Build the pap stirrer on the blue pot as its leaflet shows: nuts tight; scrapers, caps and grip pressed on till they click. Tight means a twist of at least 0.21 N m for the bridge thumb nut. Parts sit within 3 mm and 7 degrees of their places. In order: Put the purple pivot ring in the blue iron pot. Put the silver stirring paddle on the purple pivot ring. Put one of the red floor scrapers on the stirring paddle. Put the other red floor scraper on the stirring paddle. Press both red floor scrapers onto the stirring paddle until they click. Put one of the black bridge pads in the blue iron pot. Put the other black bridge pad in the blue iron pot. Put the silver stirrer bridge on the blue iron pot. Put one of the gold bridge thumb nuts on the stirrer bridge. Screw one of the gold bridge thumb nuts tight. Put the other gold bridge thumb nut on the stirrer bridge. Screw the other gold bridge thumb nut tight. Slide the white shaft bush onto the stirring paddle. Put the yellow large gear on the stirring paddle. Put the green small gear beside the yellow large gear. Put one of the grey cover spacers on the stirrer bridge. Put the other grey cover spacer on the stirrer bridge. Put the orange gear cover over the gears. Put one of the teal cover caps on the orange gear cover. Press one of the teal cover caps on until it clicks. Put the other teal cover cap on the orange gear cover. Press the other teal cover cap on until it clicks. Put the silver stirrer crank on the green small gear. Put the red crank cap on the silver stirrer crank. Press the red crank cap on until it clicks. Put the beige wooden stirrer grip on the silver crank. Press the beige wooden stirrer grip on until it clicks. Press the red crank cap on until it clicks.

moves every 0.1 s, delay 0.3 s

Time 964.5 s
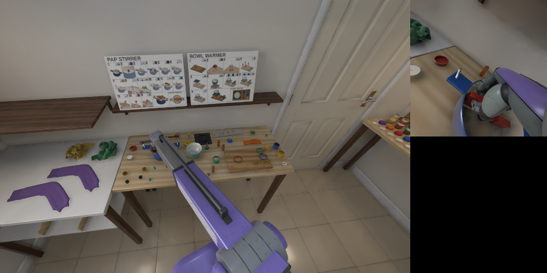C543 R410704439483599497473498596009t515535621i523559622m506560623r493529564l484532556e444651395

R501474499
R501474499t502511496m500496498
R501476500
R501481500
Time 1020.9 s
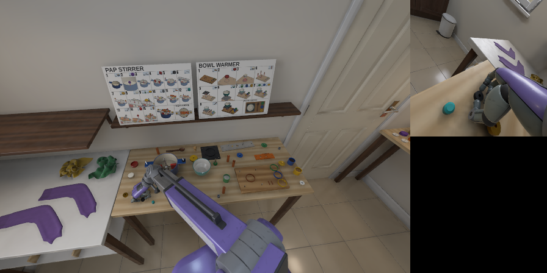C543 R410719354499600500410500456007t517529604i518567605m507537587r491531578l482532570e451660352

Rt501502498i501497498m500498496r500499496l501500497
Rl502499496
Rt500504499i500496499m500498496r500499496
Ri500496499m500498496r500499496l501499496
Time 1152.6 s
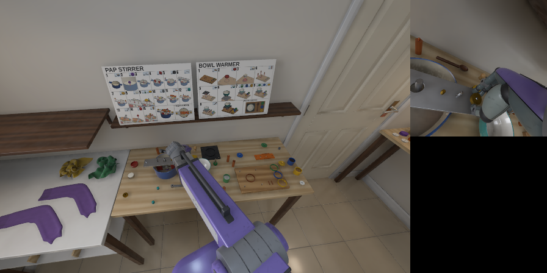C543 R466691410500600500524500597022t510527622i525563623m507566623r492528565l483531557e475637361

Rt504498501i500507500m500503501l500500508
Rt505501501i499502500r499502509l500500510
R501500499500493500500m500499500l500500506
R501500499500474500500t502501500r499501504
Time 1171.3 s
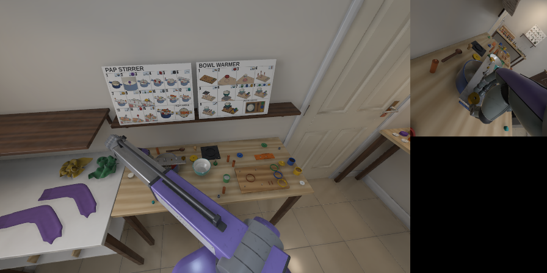C543 R409690402500600500598500518027t515526622i524568622m506566621r492528565l483531557e402637378

R501498499500449500500
R501499499501449501500
R501499499501448501500
R502498498501448501500
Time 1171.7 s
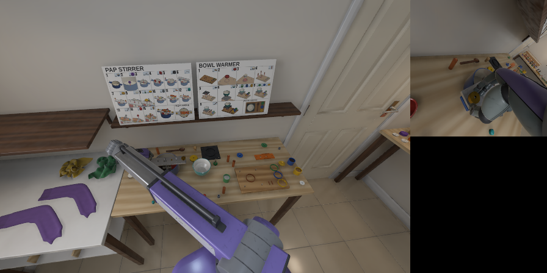C543 R409690402501600499576500564025t515526621i524567622m506566621r492528565l483531557e408637368

R501498498500448501500
R501499499500448501500i500496499
R501499499501448501500
R501498499501448502500i499494499
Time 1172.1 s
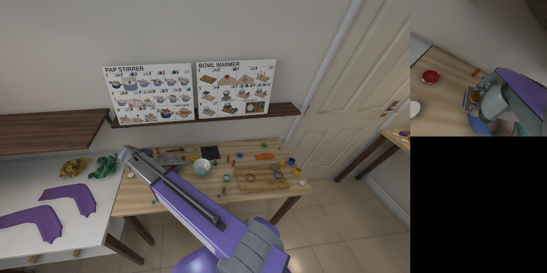C543 R410691402501600499512501599026t515527621i524569623m506566621r492528565l483531557e426637359

R502498498500448502500i499494499
R502498499500449501500i499494499
R502499500500448501500
R501499500499448501500i499493499
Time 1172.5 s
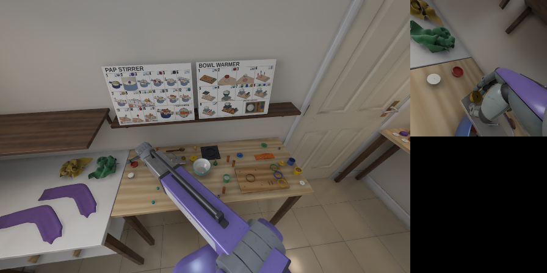C543 R409691402501600500442501581026t515527621i524568623m506567622r492528565l483531557e443636362

R501498500499448501500
R502498500499447501500m500499500
R502498500499449501500i500494499
R502498500499465501500m500498500
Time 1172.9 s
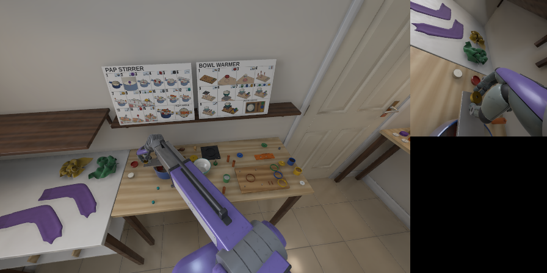C543 R409691402502600501402501521025t515527621i524567622m506567622r492528565l483531557e451636377

R502498500499485501500
Rm500499500
hold
R503499500499500500500t500500501i499500500m500502501r500502510l500500510
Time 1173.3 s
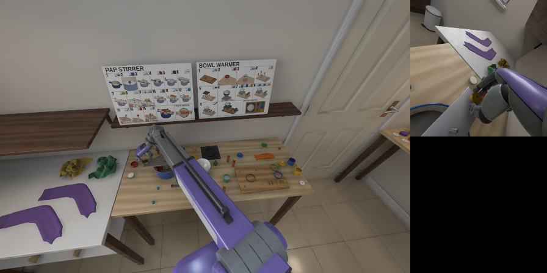C543 R409691402500600501407500463024t515527621i524565622m506566622r492528565l483531557e448637394

Rt500503501i499502501r499503513l499501514
Rt500504500i500502500
Rt500505500i500501500
Rt500502499i500496499m500498499
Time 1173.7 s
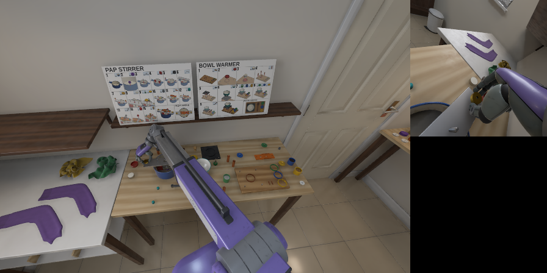C543 R409691403500600500407500462025t515527622i524566623m506568623r492529570l483531562e447637395

Rt500506498i499494499m500496499r500499498l501500499
R501498499500501500500t500508497i499492499m500494498r501499496l502499496
R501498499500516500500t501510497
R501499500500536500500r500499496l502499496
R502499499500549500500r500499496l501499496
R502498499501551500500t502511497i499493499m500495499r500499496l501499496
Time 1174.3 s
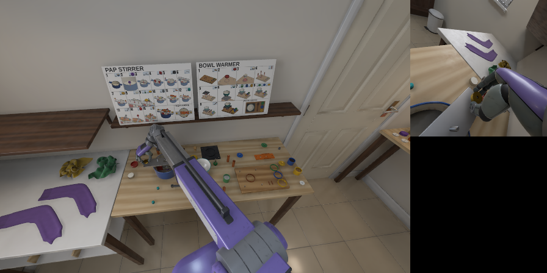C543 R409691402500600500407500463022t515531622i524567623m506568623r491531577l482531568e447637395

R502499500501551500500t502512496i499492498m499494498r500499496l501499496
R502499500501551500500t502513496i499491498m499493498r500499496l501500497
R501499500501552500500i498490498r500499496
R501498500501552500500m500494498r500499496l500501498
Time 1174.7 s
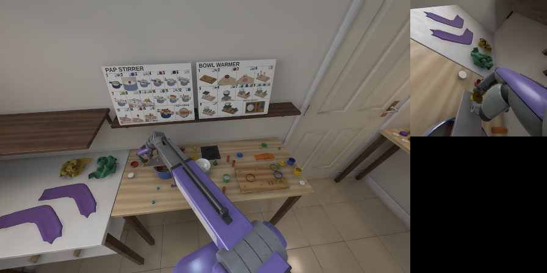C543 R409691402501600499403501523021t515531621i524567623m507567623r492530573l484530563e451637380

R501498500501552500500
R501499500501551499500r500500496l500501499
R501498500501551499500
R502498501501552499500
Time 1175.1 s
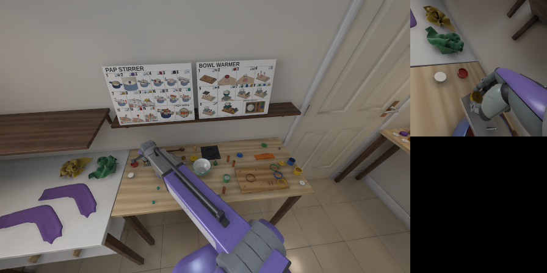C543 R410691402500600498444501583020t516532622i524567623m506566622r492529569l484530559e445636364

R502499501501552499500t500513495m500496499r500500497l500500499
R501499501501552499500
R501499501500551499500t500515495m500499500r500500497
R502499501499552499500
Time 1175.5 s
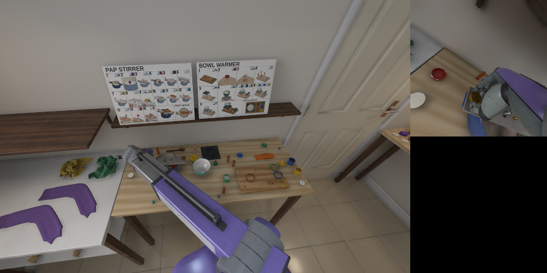C543 R410691402499600499514501599020t516531622i524566623m506564622r492529566l484531557e429636358

R502499501499552500500
R502499500499550500500
R503499500499535499500t503516495i499494499
hold
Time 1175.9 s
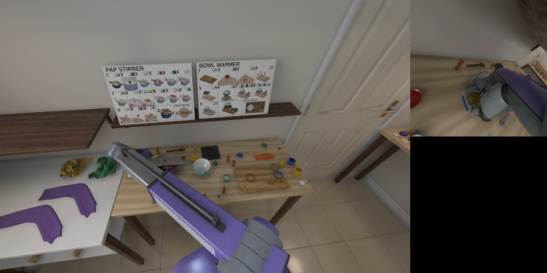C543 R409690402499600500578500563020t514529622i524564623m506564622r492528564l483531556e410637366

R503499500499503500500
Rt504516494
Rt504514496i499495499
Rt502506499i500498500m500499500r500500499
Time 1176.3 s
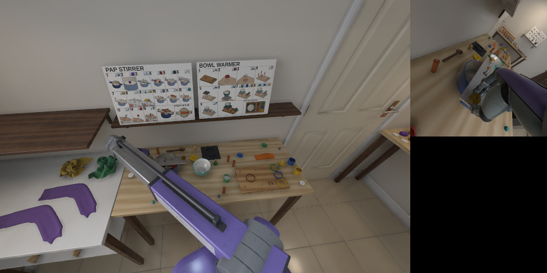C543 R409695399500600501598500517020t513529622i524564623m506564622r492528564l483531556e402641374

Rt499500500i500501500m500501500r500499500
Rr499500500
Rt500500499i500502500m500502500r500501500
Rm500502500r500501500
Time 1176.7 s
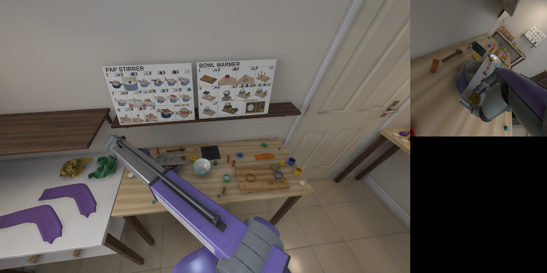C543 R409695399500600500599500517021t514528622i524564623m506564622r492528564l483531556e402641374

Rt500500499i500503500m500503500
Rt500498500i500504500m500503500r500500499
Ri500504500
Ri500502500
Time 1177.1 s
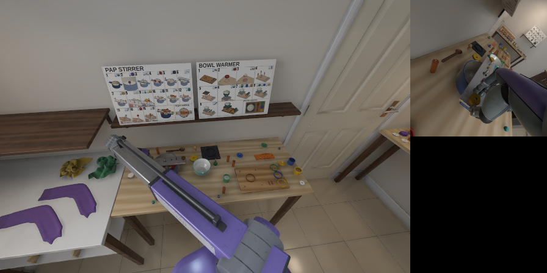C543 R409690402500600500598500518026t513525622i524566623m506566622r492529565l483531556e402637377

Rt501500500i500503500r500500503l500500502
Rt501501500i500501500m500501501r499501505l500500505
R501499499500499500500t501501500r499501505l499501510
R501499500500484500500t501501500l499500506
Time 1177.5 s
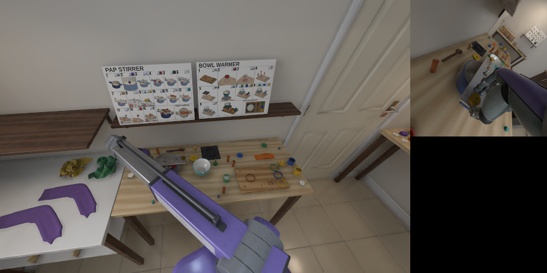C543 R409691402500600500598500518031t513523622i524569624m506568622r492529565l483531556e402637377

R501499500500464500500i500499499m500501500r500501503l500500506
R502498499500452500500r500501503l500500505
R502498498500448501500r500501503
R502498499501448501500r500501503l500501503
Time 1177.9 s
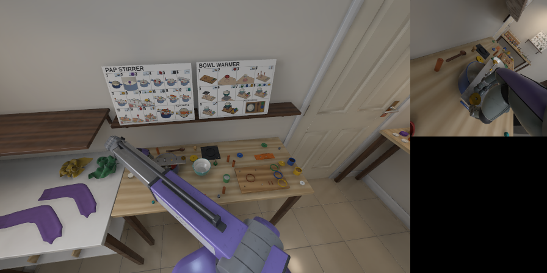C543 R409691402500600500594500533031t514524622i524570624m506569623r492530571l482531564e403637375

R501499499501448501500r500501503l501501502
R501499500501448500500l501501502
R501498500501448501500l500501502
R502498499501449501500l500501502
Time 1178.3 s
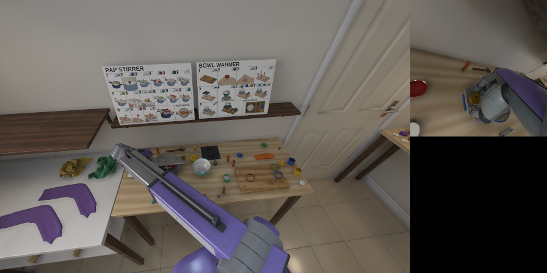C543 R409691402500600499547501588031t515524622i524570623m506570623r492531576l482531568e416637362

R502498499500449501500
R502498500500449501500
R502498501500449502500
R502499501500449502500
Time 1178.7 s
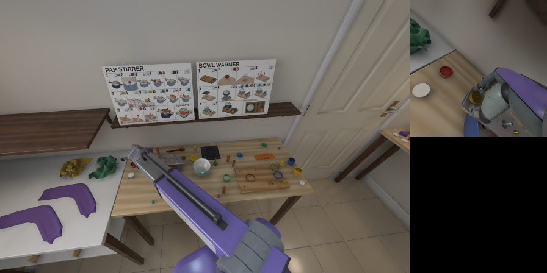C543 R409691402502600499475501597031t515524622i524570623m506570623r492532578l482532570e435636359

R502499501500448502500
R502498501500448502500
R501498500499448501500
R501498500499448501500
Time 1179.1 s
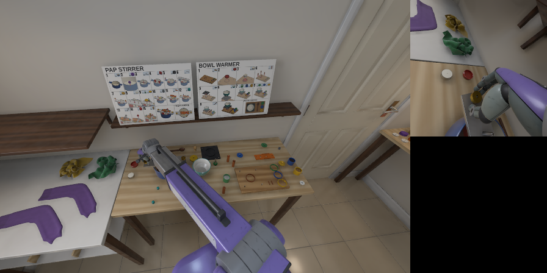C543 R409691402502600500416501555031t515524622i524570623m506570623r492532578l482532570e448636368

R501498501499449501500
R501497501499466501500
R501497501499485501500
hold
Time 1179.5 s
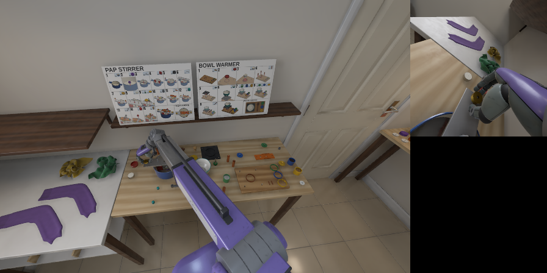C543 R409691402501600501401501483031t515524622i524570623m506570623r492532578l482532570e450637387

hold
R500500499499500500500t500502500i500501500m500499500
R500501499499500499500t500505500i500497500m500495500
R500500499t500506500i500494500
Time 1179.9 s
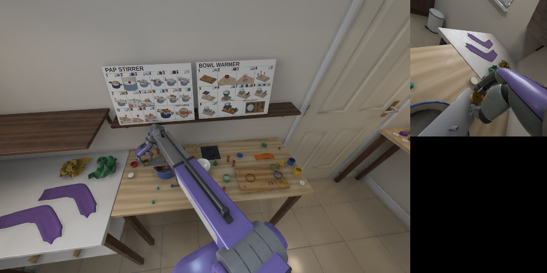C543 R409690403500600501408500462031t515525622i524570623m506570623r492532578l482532570e447637395

Rt500505500i500493500m500495500
Rt500501500i500496500m501500500
Rt501504499i499500500m500498499
Rt501510497i499498499m500495498r500499498l501500499
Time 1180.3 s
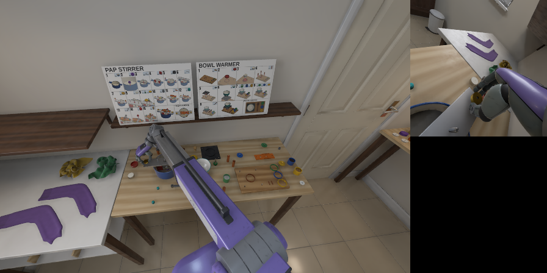C543 R409691402501600500408500462023t515528622i524566623m506567623r492532578l482532570e447637395

Rt502515494i499495498m499492497r500499496l501499496
Rt502516494i499493498m500492497l502499496
R501499500500503500500t502515495m500492497r500499496l502499496
R501499499500521500500i499493499r500499496l502500496
R501498499500540500500r500499496l501499496
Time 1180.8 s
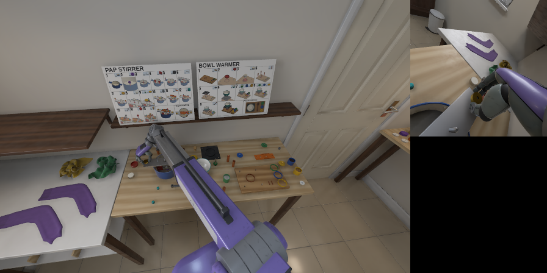C543 R409691402501600500407501462021t515530622i523566623m506566623r492531577l482532569e447637395

R501498499501549500500r500499496l501499496
R501499499501551500500r500499496l500499496
R501499499501551500500r500499496
R501499499501552500500r500499496
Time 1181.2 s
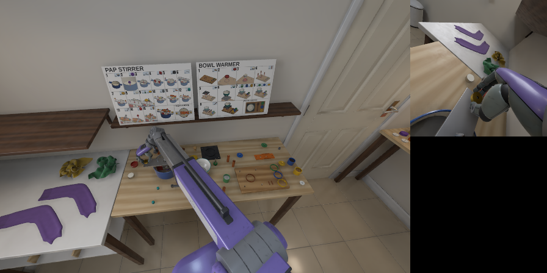C543 R409691402501600499400501490020t515530622i524565623m506565622r492530572l484531563e450637388

R501499499501551500500r500499496l500501498
R501499499502551499500
R501499500502552499500i499492498r500500496
R501499500501551499500
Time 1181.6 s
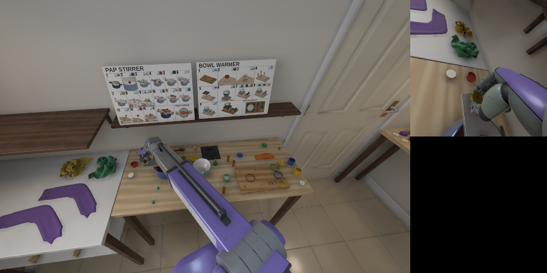C543 R409691402501600498420502560020t515531622i524566623m506566623r492529568l483530559e449637370

R502499500501552499500
R502499500501552499500
R501499500501552498500
R501499500500551498500
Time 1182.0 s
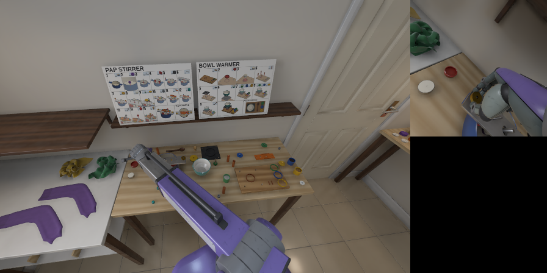C543 R409691402500600498481502598020t515531622i524566623m507565622r492528565l483531557e436637359

R501499500500551499500
R502498500500552499500
R502498500499552499500
R502499500499548499500
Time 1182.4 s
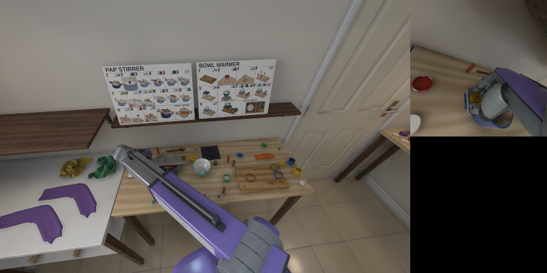C543 R409691402500600499553501585020t515531622i524565623m506565622r492528564l483531557e417637361

R502498500499531498500
R502498500499512499500t501515495m499495499l501500500
hold
hold
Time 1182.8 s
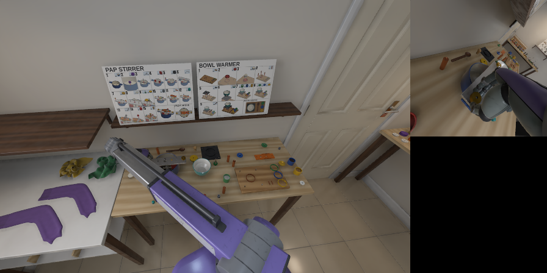C543 R409691402499600500596501528020t515530622i524565623m506564622r492528564l483531557e403637375

Rt501511496i499495499m500496498
Rt500504499i500498500m500499499r500500499
R502499499t500499500i500501500m500501500r500500501l500500501
Rr500500501l500500501
Ri500501500m500501500r499500500l500500501
